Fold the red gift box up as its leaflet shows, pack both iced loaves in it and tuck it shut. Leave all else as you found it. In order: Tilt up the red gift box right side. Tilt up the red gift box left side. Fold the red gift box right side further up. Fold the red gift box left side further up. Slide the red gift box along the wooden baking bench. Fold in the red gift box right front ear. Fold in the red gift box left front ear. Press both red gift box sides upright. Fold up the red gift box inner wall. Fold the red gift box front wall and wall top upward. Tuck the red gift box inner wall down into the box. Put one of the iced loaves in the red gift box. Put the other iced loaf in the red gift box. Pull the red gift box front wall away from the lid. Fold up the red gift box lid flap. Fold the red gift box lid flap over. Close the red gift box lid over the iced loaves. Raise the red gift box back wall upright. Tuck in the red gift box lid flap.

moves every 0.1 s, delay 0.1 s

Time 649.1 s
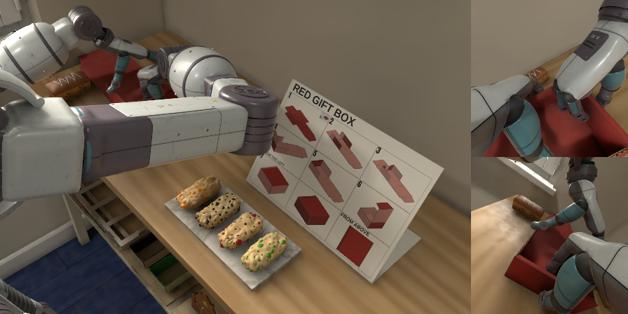C543 R437724553495600506441492580021t522526653i530566655m506567654e506642432 L424718570507598484419496442119t523538636i530347636m506347638e305690506

R502507499490500492500t500505499i500492497 Lt498498502
R501508501488500491500t500506499i500492497m500497499e487484525
R501508500489500492500t501507499i500492497
R502507499493500495500t501509498 Lt498497502i500502502
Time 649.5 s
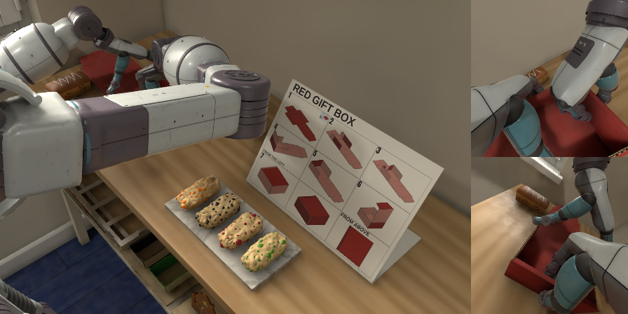C543 R437724552505600494441508580020t522525653i530564654m506566653e502638438 L424718570507598484419497442119t523538636i530347636m506347638e305691506

Rt501511498m500497499
Rt501513498i500492497 Li500503502
hold
R504506498500499500500t501514498i499491497m500496499
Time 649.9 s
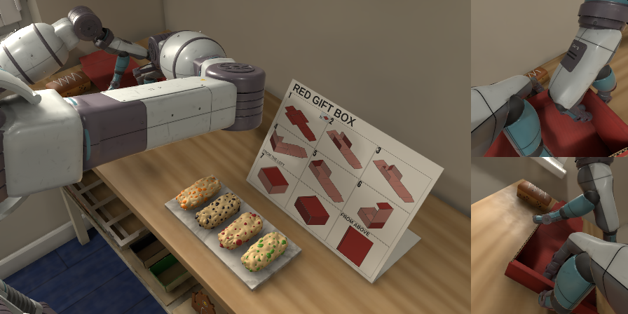C543 R437725552507599490441512580020t522524653i530564654m506566654e500636442 L424718570507598484419497442119t523538636i530347637m506347638e305691506

R504505497503499503500t501515497 L500501501
R505504495507499505500t500516497 L501501500
R506504494510500507500t500517496i500490495 L502501499
R507505494511500508500t501517497i500488495m501495498 L502502498
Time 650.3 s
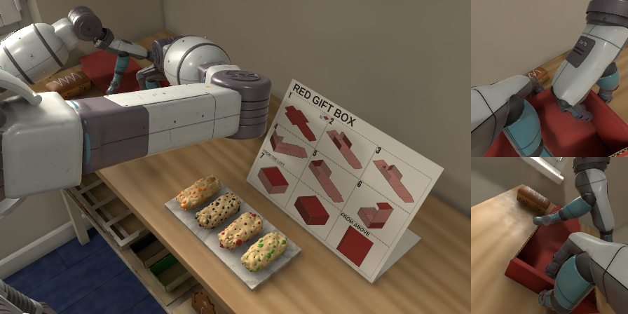C543 R438724552502600497440504580019t522526653i529565655m505566654e503638438 L424718570507598484419497442119t523538636i530347637m506347638e305691506

R506505494510500508500
R506506494509500507500t500516497i499485494m501493496
R505506495507500505500t500516497i499483493m500492496
R505506495505500504500
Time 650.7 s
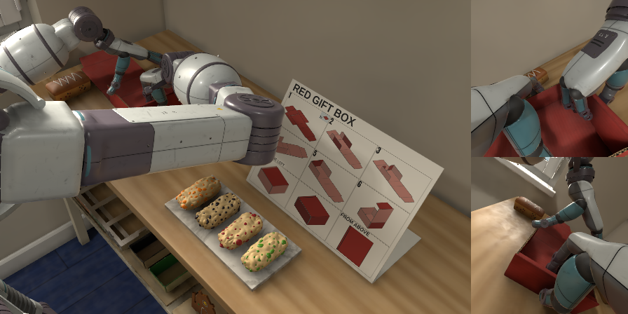C543 R439724550492599511441486580018t522529652i530567655m506568655e508644428 L425718570507598484419497442119t522538636i530347637m506347638e305691506

Rt501516497i498481492m501490495
hold
Rt501517496i498479491m501489494
Rt502518496
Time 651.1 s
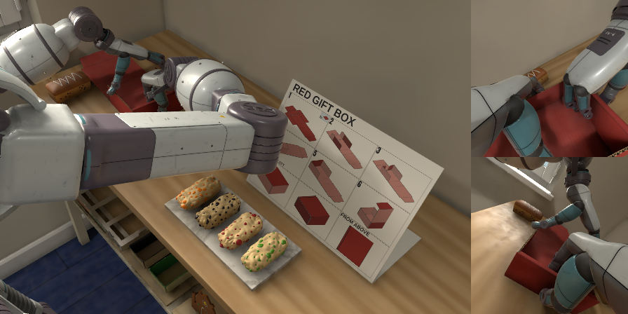C543 R439724550489598514441482579017t521530652i527567655m506568655e509646424 L425718569507598484419497442119t523538636i531347637m506347638e305691506

Rt502519496i503478491m500488494
R504505498501500501500t502520495i504478490 L500502501
R504503498502500501500 L500503501
R505502498502500502500t502522494i504476489m502488493e504501493
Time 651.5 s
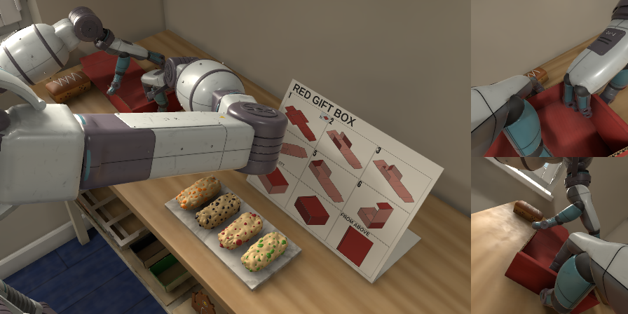C543 R439724550489598515441482579017t521530652i527567655m505567655e509647424 L425718569507598484419497442119t523538636i531347637m506347638e305691506

R504500497502500502500
R503499497502500502500 L500502501
R502498498502500501500
R502497499502500501500 Li499501501
